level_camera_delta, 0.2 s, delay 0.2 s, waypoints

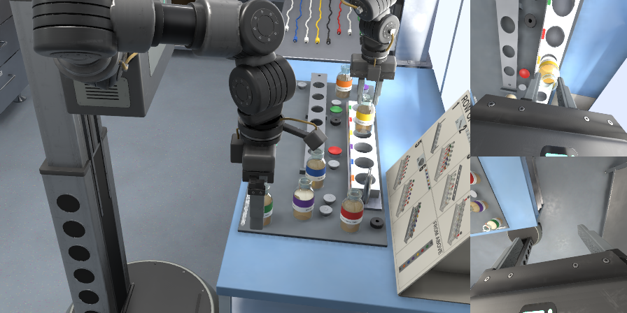R 38 597 728, 0 100 0, -9 0 -100, 110. L 352 762 1341, 0 100 0, 99 0 -14, 31. Base. Camera 915, 0 58 82, 100 0 0

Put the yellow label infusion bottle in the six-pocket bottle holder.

R500500501 L500504502500500500491 B500500500
